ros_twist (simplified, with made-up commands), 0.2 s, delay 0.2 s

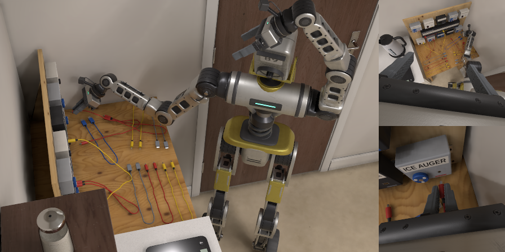R 34 -804 58, 35 -65 -68, -87 -49 1, 12. L 273 -103 735, 4 -75 -67, -99 6 -12, 110. Base. Camera 1516 1 1646, -69 -14 -71, -24 97 5

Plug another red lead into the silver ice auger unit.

right_twist: {linear: {x: 0.000, y: 0.000, z: 0.000}, angular: {x: 0.00, y: 0.00, z: 0.00}}
right_gripper: {position: 0.000}
left_twist: {linear: {x: 0.000, y: 0.000, z: 0.000}, angular: {x: 0.00, y: 0.00, z: 0.00}}
left_gripper: {position: 0.110}
cmd_vel: {linear: {x: 0.000, y: 0.000}, angular: {z: 0.00}}
